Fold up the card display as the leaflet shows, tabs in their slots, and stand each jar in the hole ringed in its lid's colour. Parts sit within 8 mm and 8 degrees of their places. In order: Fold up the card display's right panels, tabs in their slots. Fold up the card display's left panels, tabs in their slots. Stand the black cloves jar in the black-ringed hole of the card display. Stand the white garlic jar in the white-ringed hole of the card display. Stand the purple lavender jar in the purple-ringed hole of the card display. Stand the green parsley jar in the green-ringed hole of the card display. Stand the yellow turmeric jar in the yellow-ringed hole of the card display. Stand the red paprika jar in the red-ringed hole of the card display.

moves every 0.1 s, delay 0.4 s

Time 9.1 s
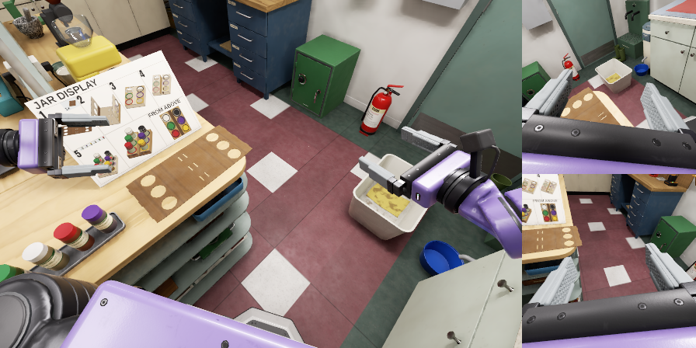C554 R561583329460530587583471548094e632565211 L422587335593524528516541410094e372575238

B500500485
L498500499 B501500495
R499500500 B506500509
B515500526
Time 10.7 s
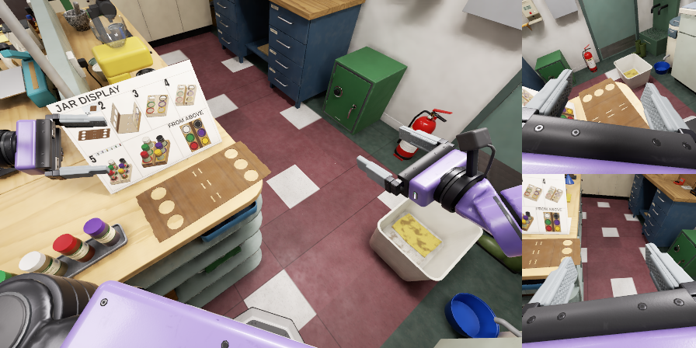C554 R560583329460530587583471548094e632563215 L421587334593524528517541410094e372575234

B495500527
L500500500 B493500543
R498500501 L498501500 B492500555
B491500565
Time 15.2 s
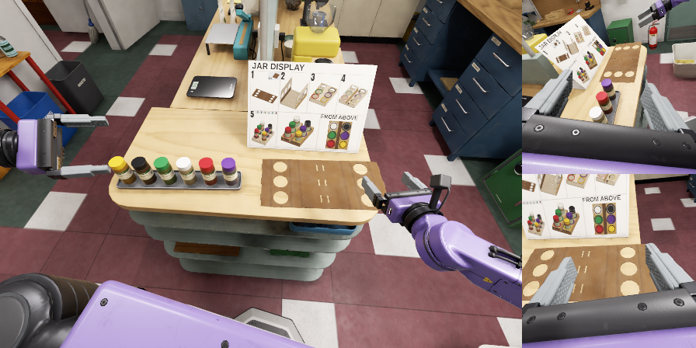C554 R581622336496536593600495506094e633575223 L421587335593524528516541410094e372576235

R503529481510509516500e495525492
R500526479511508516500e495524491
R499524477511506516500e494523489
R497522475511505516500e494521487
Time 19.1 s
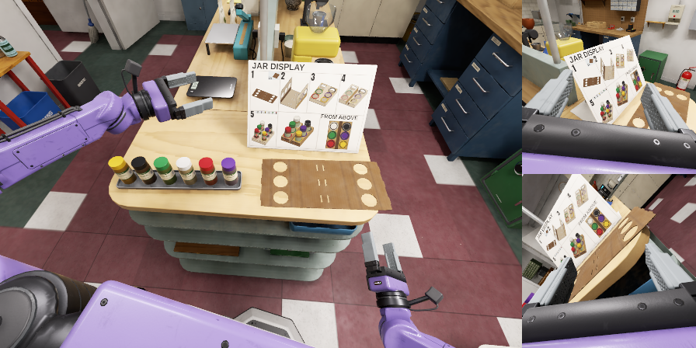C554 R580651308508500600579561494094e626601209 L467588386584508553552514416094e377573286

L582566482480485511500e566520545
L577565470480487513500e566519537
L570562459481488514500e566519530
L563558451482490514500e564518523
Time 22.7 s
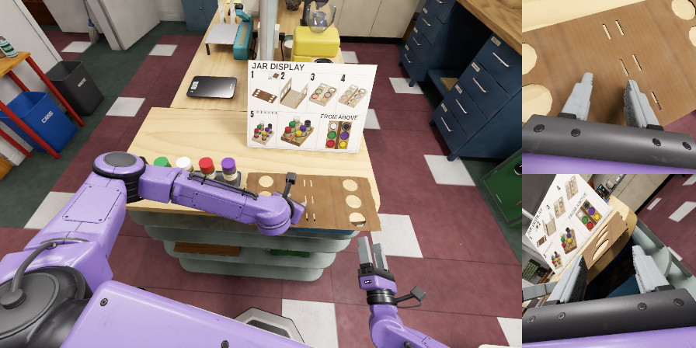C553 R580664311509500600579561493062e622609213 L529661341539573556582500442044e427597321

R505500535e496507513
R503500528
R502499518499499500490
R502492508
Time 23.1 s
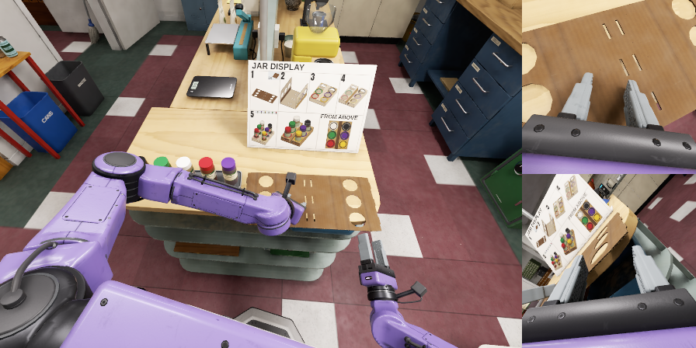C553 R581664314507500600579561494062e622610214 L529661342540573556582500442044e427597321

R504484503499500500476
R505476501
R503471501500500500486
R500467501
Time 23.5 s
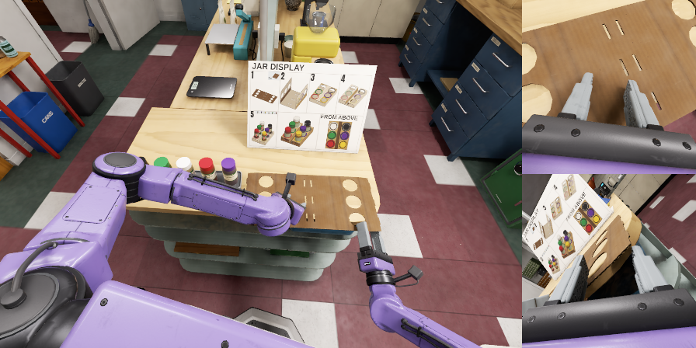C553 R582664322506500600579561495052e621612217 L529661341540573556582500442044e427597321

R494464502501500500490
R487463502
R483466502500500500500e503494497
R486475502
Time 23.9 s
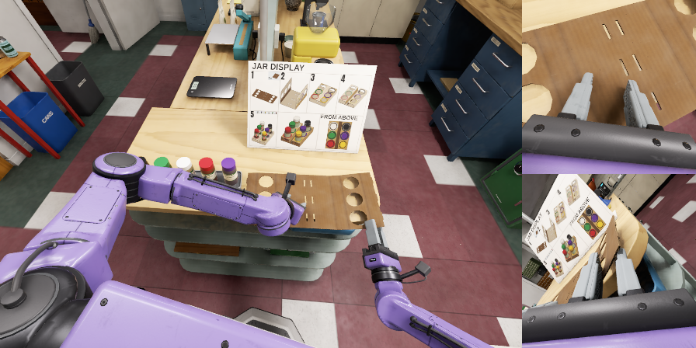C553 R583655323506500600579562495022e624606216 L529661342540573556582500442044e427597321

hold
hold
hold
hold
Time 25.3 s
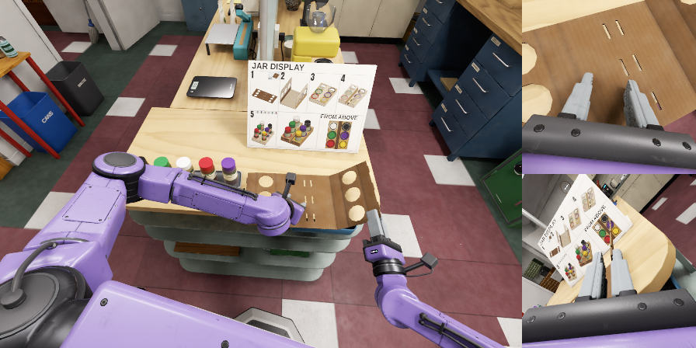C553 R578643323506500600579562495012e626603215 L528661342540573556582500442044e427597321

hold
hold
R499500500500500499500
R495497501499500492500
R492494501499500484500
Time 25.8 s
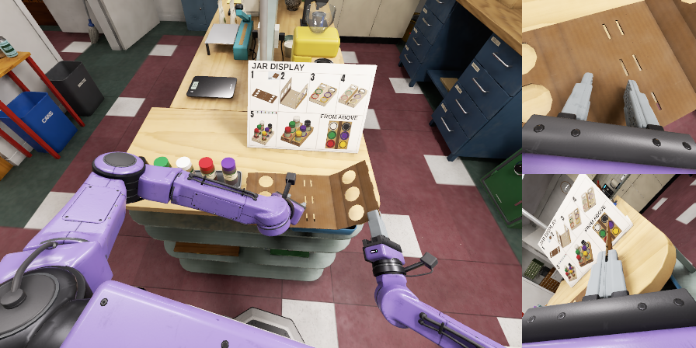C553 R578643323506500600579562495001e626603215 L528661341540573556582500442044e427597321

R489493501499500477500
R488493501498500475500
R487493502498500474500
R486493502498500474500
R486494502498500473500
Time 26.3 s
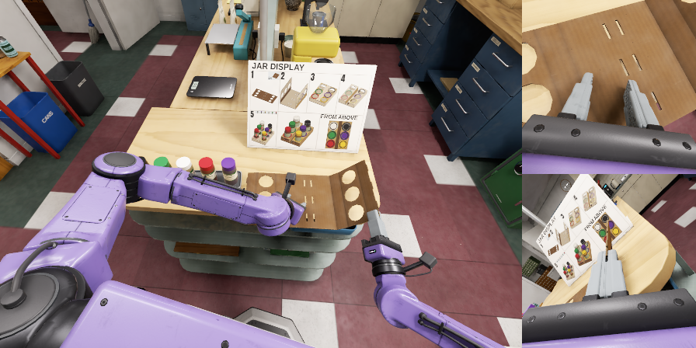C553 R577642323507500600583556495001e626603216 L528661342540573556582500442044e427597321

R486496502498500473500e496509502
R485496502498499473500
R486497502498499473500
R486498502498500473500
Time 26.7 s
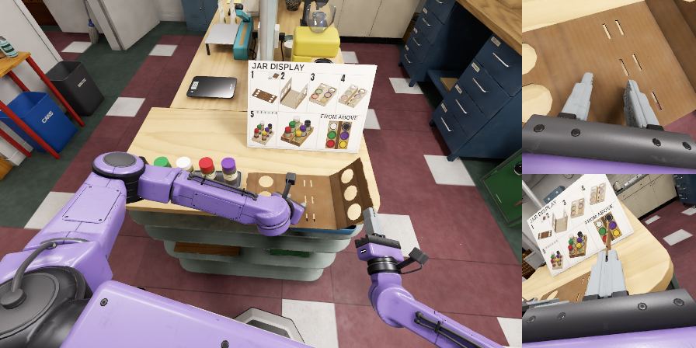C553 R573639323507500600595531494001e625604217 L528661342540573556582500442044e427597321

R486499502498500473500
R486499502498500474500
R486500502498500474500
R486500502498500474500e493511503
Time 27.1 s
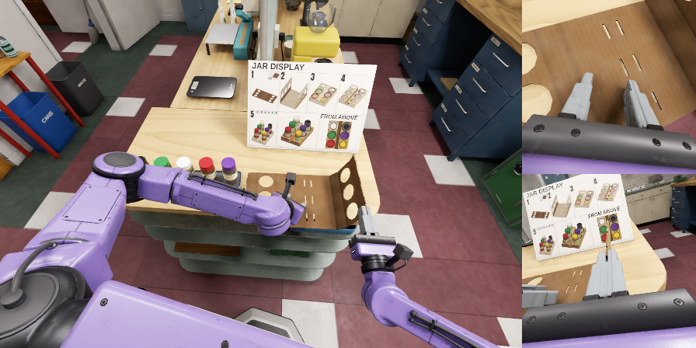C553 R569637324507500600600502494001e624607218 L529661342540573556582500442044e427597321

R486501502498500473500
R487501502498500473500
R487502502498500473500
R487502502498500473500
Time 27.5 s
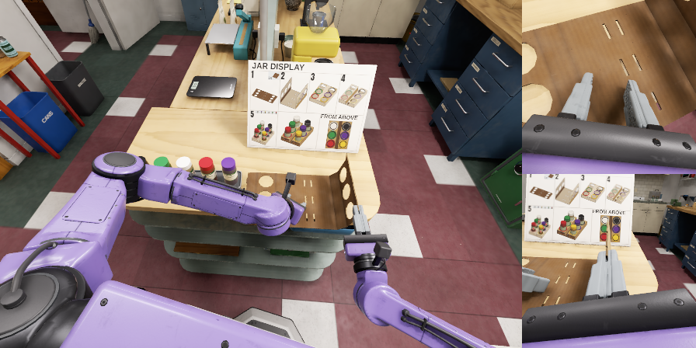C553 R564637324507500600596473494001e623609220 L529661342540573556582500442044e427597321

R487503502498500473500
R488504502498500473500
R488504502498500473500e492510503
R488505502498500474500e492510502
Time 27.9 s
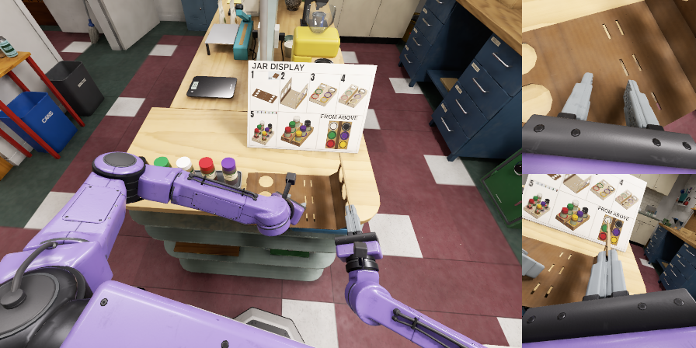C553 R560637324507500600584447494001e621613221 L529661342540573556582500442044e427597321

R488505502498500474500e492510502
R489506502498500473500e493509504
R490506502498500473500e493509504
R490506502498500473500
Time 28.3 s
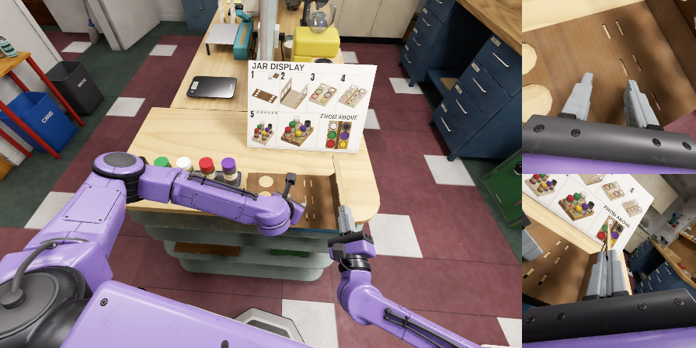C553 R556638325507500600565424495001e618616223 L529661342540573556582500442044e427597321

R490507502498500474500
R491507502498500474500
R492508501498500473500
R492507501498500473500
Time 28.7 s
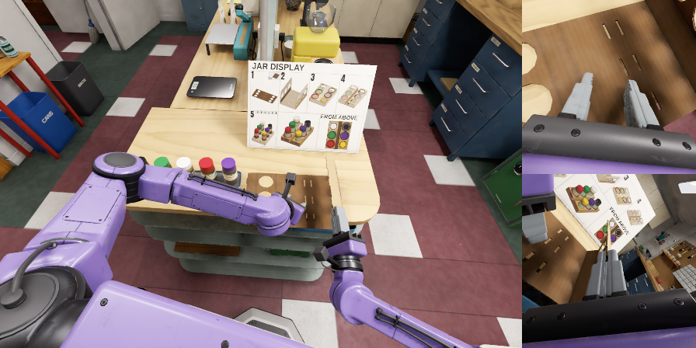C553 R552640325507500600540409497001e616619224 L529661342540573556582500442044e427597321

R492508501498500473500e493507501
R493508501498500474500e493507501
R494509501498500474500e493507500
R494509501498500474500
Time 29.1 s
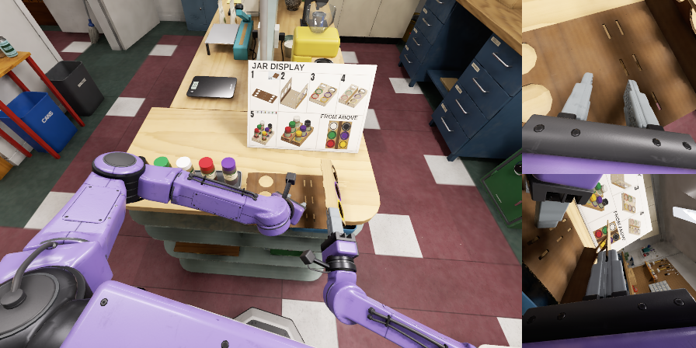C553 R549641325507500600513401499001e614621226 L529661342540573556582500442044e427597321

R494509501498500473500
R494509501498500473500
R495508501498500473500
R495509501498500474500
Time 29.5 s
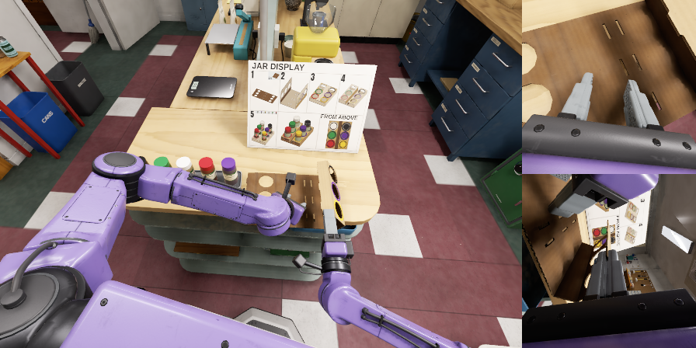C553 R547644325507500600483401501001e612623226 L529661341540573556582500442044e427597321

R496509501498500474500e494505500
R496509501498500473500e494505499
R496509501498500473500e494505499
R496510501498500473500e495504500
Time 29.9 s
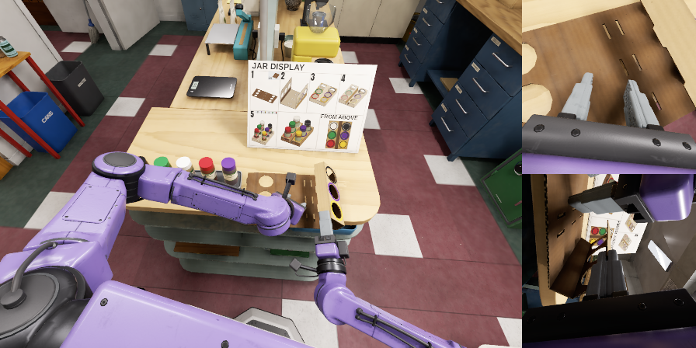C553 R545646325507500600455411503001e610625227 L529661341540573556582500442044e427597321

R496510501498500474500e495504501
R497510501498500474500e495504501
R498510501498500474500e496504500
R498510501498500473500
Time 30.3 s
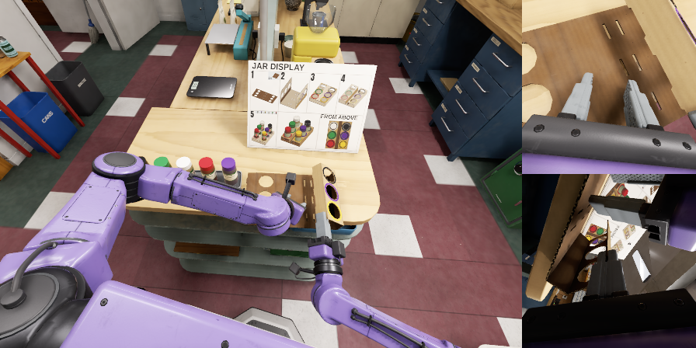C553 R544649325507500600431427505001e608626227 L529661342540573556582500442044e427597321

R498510501498500473500
R498510501498500473500
R498510501498500475500
R497511501499500481500
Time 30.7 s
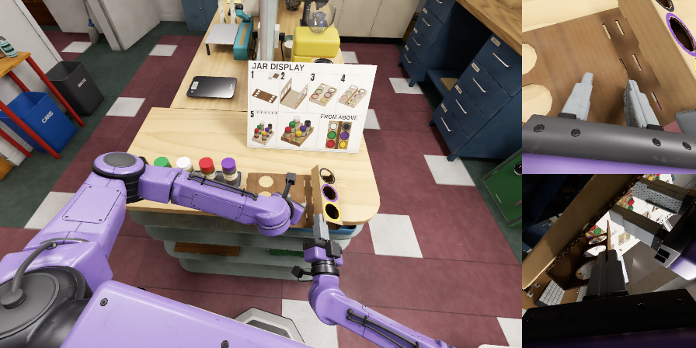C553 R543652325507500600414450506001e607628228 L529661341540573556582500442044e427597321

R496512501499500488500
R496511501
R497510501500500497500
R500507501500500496500e497503498
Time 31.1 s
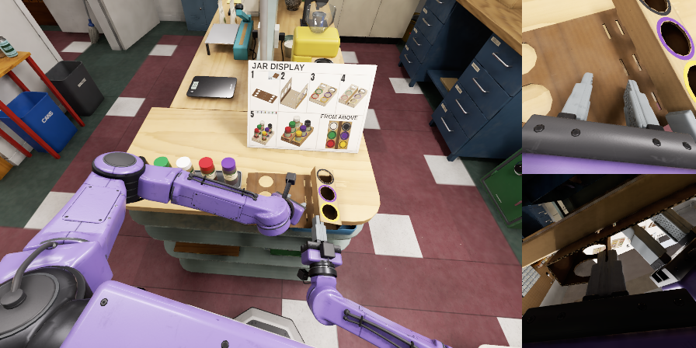C553 R542655325507500600403477506001e606629228 L529661341540573556582500442044e427597321

R502504501500500494500e499501497
R504503501499500490500e501500496
R506503501499500487500
R507503501499500486500
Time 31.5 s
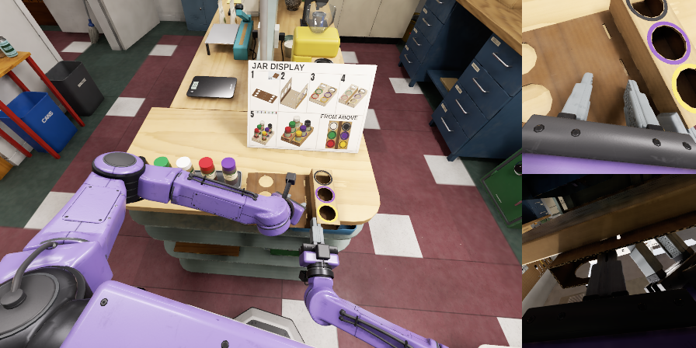C553 R541658325507500600401488507001e604630229 L529661341540573556582500442044e427597321

R507504501499500487500
R506504501499501490500
R504504501500501495500
R502504501500501501500
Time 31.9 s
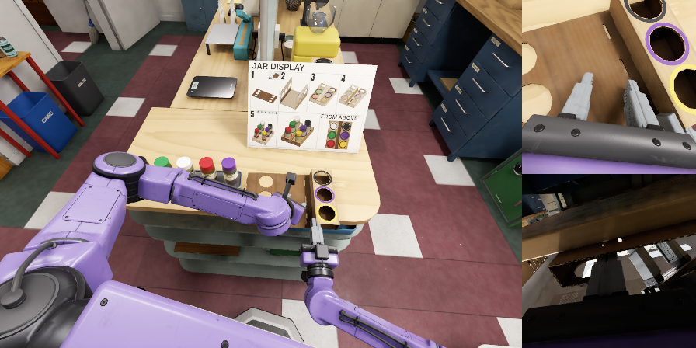C553 R541659326506500600400496506001e604630228 L529661342540573556582500442044e427597322

R500505501500501506500
hold
R500505501500500504500
hold
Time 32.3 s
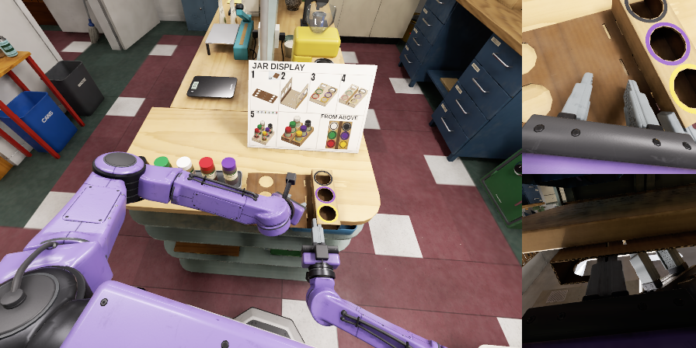C553 R542659325506500600400506506001e605630228 L529661341540573556582500442044e427597321

hold
hold
hold
R500503501 L498507499
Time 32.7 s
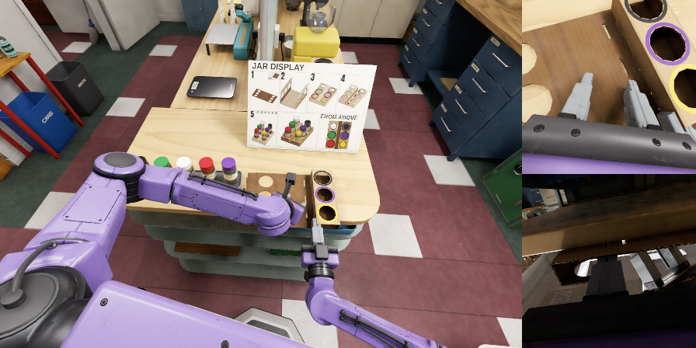C553 R542659326506500600400502506001e604630229 L529661342539573556582500443044e427597322

R499502501499500502515 L498506499
R499502501500500502511 L498505499
hold
R498501501500500501500
R499500500
R499500495
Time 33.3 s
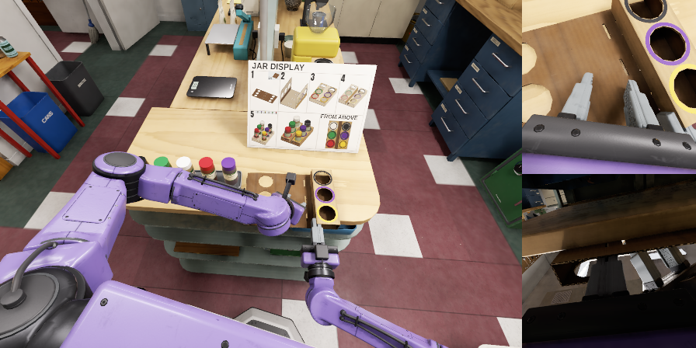C553 R542660326506500600400501506014e604630228 L528661342539573556582500443044e427597322

R499499488
R499498476e504498484
R498498467500500504500e505498479 L498503499
R498499472501500523500e504498484 L498495499
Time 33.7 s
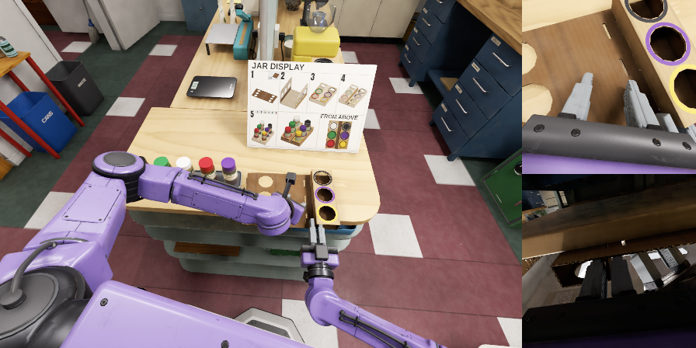C553 R541660325506500600400500506012e604630228 L528661341539573556582500443044e427597321

R499499483503500545500e503498494 L498484499499499500518
R500500494504501562500e502498502 L498476500503495495500
R500500499504501570500e502498505 L498473500506491490500
R500500500504500573500 L490479495509487486500
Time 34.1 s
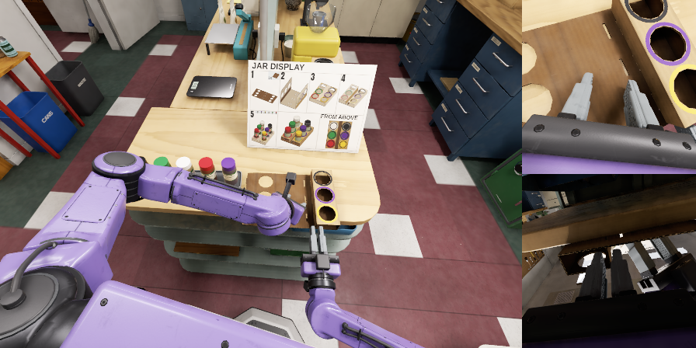C554 R541659318506500600400498506012e605629224 L528661341539573556582500443044e427597321

R500500500504500574500e502498506 L483485487511486484500
R500500500505500574500 L476491481512485483500
R500500500505500575500e501498505 L473495478512485482500
R500500500505500575500 L472497477511484482500
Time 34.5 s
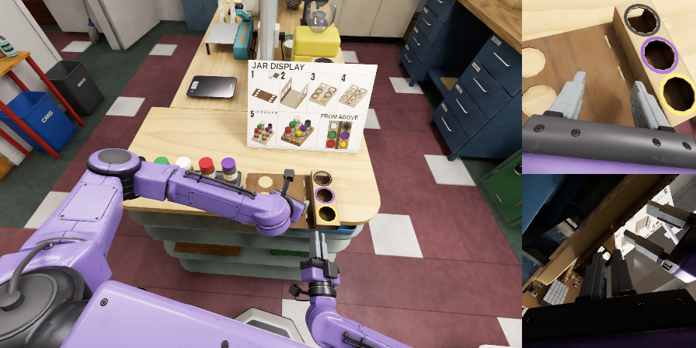C554 R541659315507500600422438505012e606628223 L527654341540570560585497447062e426595321

R500501500504500575500e501498505 L471499477511484482500
R500501500504500574500 L471500476511484483500
R500500500504500574500e501498504 L470501476512485483500
R500500500504500574500 L470501475512485482500
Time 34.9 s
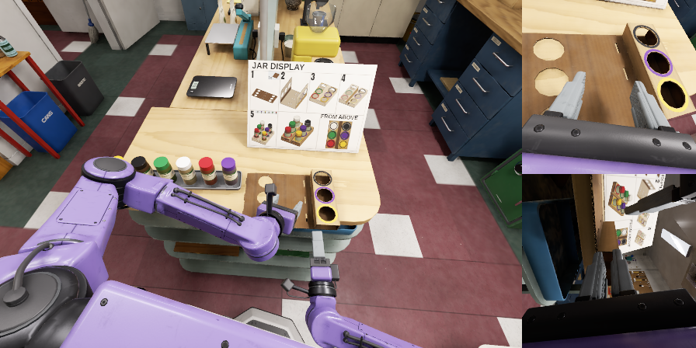C554 R541659315507500600492400500012e607628225 L520651335540554574591486460062e421599319

R500498500503500571488 L470502476512484482500
R500490501496499552500e511490503 L470504476512484482500e498532478
R499481501488496531500 L470506476512484483500
R500474505481493513500 L472511478512484483500
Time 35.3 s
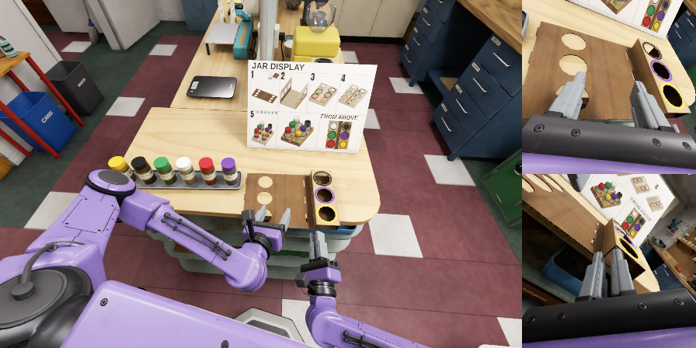C554 R541659315507500600568427496012e607627227 L511651328535537586593473474062e419605315

R501472510478491505500 L474517481512484483500
R504476517478490503500 L481524489512484483500
R506481523478490502500 L488528497511485484500e510533467
R508487527478490502500 L494527504509489487500e511526474
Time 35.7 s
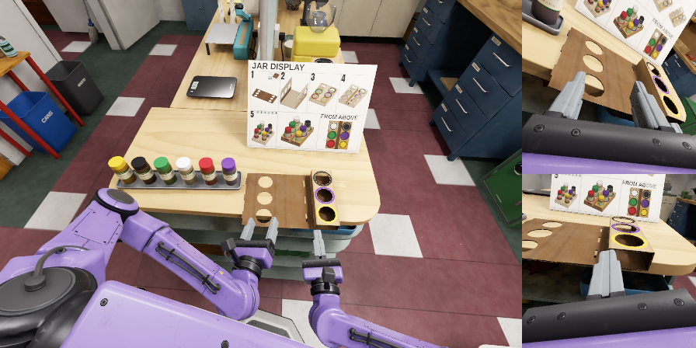C554 R541656315503508600596473499000e610624228 L501652321526520595589457485062e418614309

R510490530477490502500 L497522507506493492500e508517482
R510493531477490502500 L499513506503496496500
R510495531477490502500
R509499531477490503500
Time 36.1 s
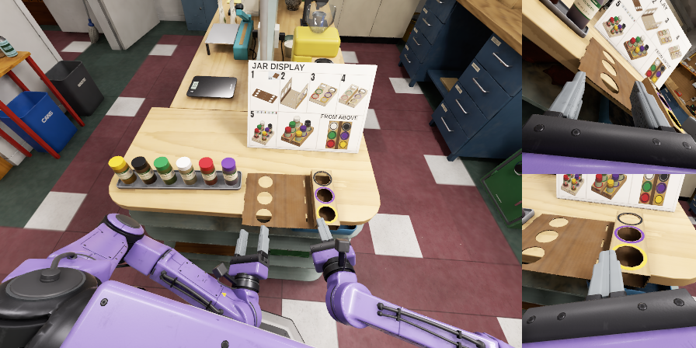C554 R542649321493532594596478515000e619614231 L496659318511504599582443493062e419625299

R508502530477490503500
R505506525477490503500
R502508518478490503500e497483525
R500507510484493502500
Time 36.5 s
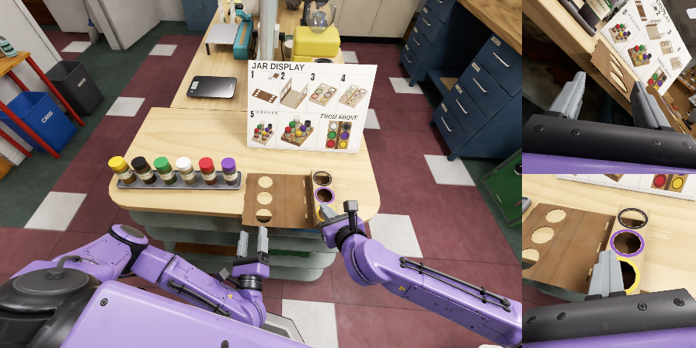C554 R546647331482554582594485530000e624604238 L495663319506499600579438495062e421629294

hold
hold
hold
hold
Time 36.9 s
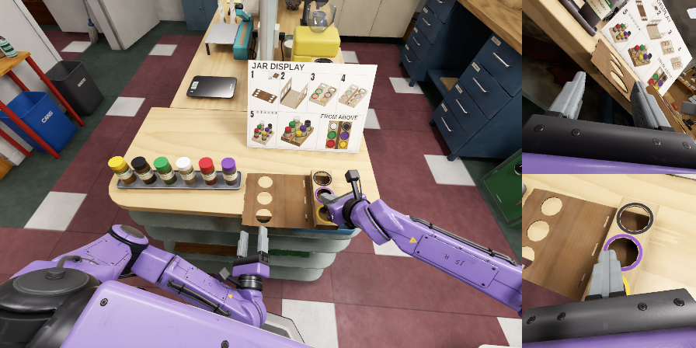C554 R548648339473571565591497542000e624596246 L495663319506500600579439495062e421629294

hold
hold
hold
R500500499
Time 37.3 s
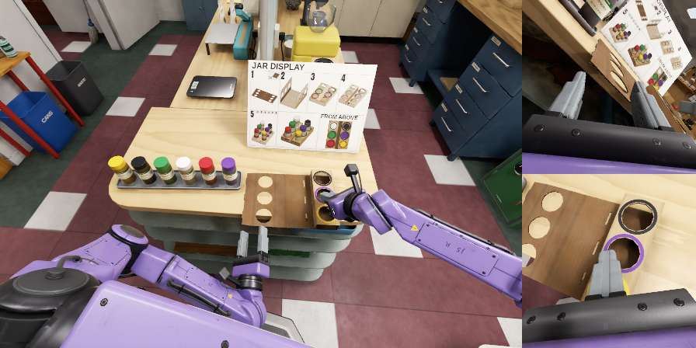C554 R547649339471574560590500544000e623595249 L495663319506500600579439495062e421629294

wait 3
R499506499 L500501502
R499512499499499500500 L500501505
R499517499 L500501516
R499516500 L501500525
R500512499 L501500524
R500509499500500500500 L500499517499500500490
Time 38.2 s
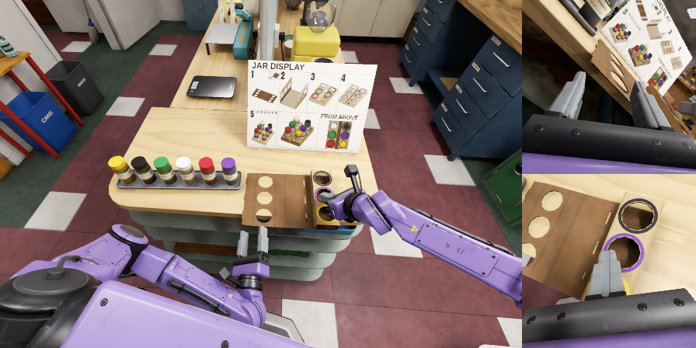C554 R547650339471574560590500544000e624595249 L495663320506500600579439495062e421629294

L498493508
L496485505499500500484
L495478502
L496473502500499500486
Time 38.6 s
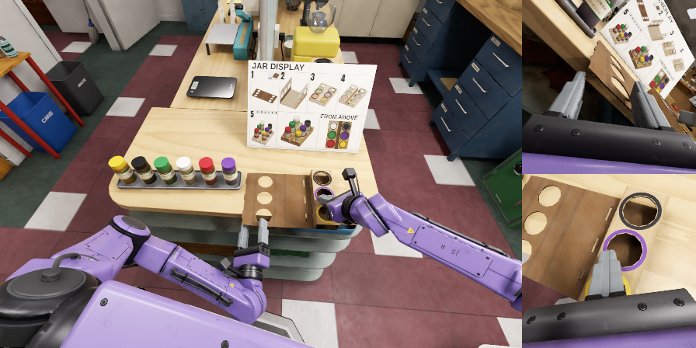C553 R547652339470574561589500545000e623596249 L496664326506499600579439495060e422626299

L500471501
L504470501501500500490
L509471501
L512474501
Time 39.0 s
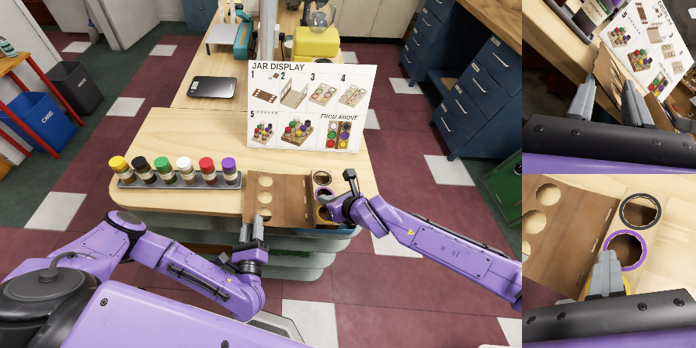C553 R547652339470573561589499545000e623596249 L494659328506501600579438495024e420624301

L511482501
L507490501
hold
hold
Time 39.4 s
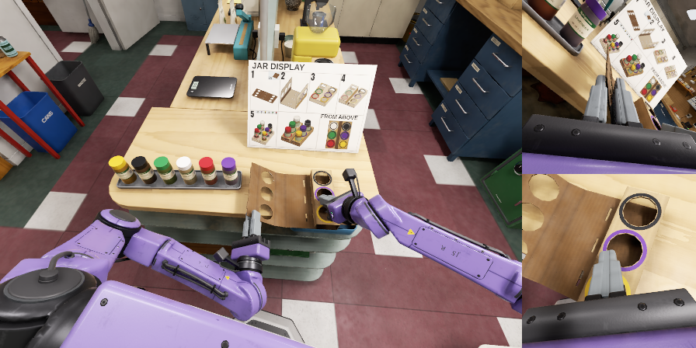C553 R547652339470573561589499545000e623596249 L496650328506500600579438495012e418623301

hold
hold
L501500501500500500488
hold
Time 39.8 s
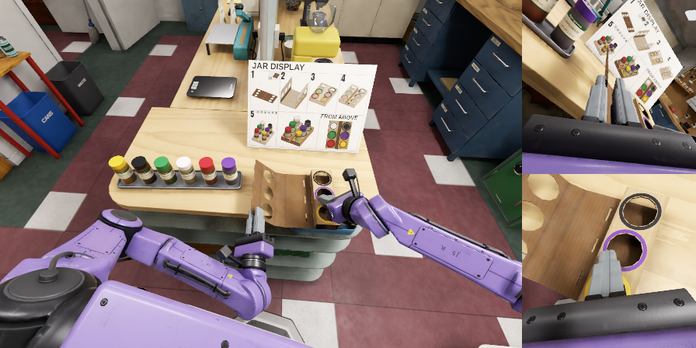C553 R547652339470573561589499545000e623596249 L498646327506500600579438495012e419623301

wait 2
L503498501500500504500
L506495501500500512500
L510491500501500520500
L512489500501500524500
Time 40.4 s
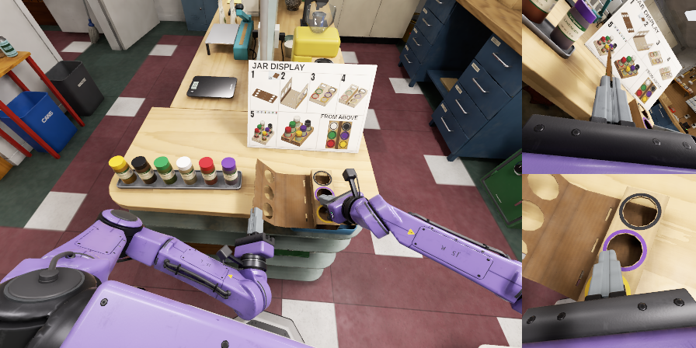C553 R547652339470573561589499545000e623596249 L498646327506500600579438495001e419623301

L513489500501500526500
L513489500501500526500
L514490500501500526500
L515491500501500526500
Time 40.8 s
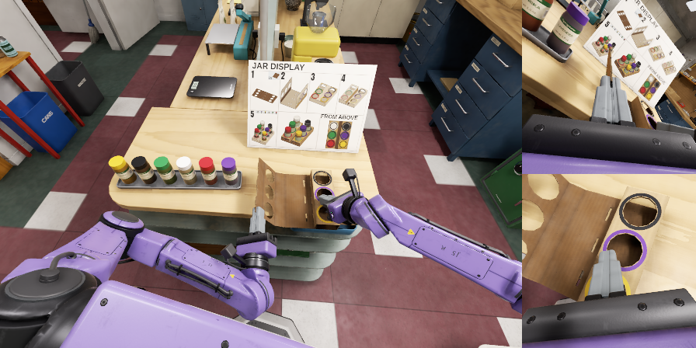C553 R547652339470573561589499545000e623596249 L500644327506500600586449495001e420624301

L515492500501500527500
L515493500501500527500e510509491
L515494500501500527500e510509491
L515494501501500526500e510509491
